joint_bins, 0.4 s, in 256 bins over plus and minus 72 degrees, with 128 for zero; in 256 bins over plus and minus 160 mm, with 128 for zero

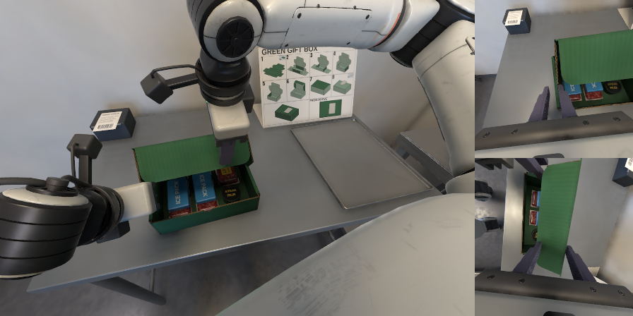R joints 108 39 -88 122 90 -96 5, 424 -143 210, 32 -7 -95, 92 -20 33, 62. L joints 131 15 -130 134 59 -54 119, 431 55 128, 59 -12 -80, -18 -98 2, 22. Torso joints 373. Base. Head -27 47. Camera 141 -37 492, 61 -31 -73, -46 -89 0

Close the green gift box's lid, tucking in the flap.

126 128 124 141 117 130 141 123 119 153 134 111 151 122 59 68 128 128 128 128 128 128
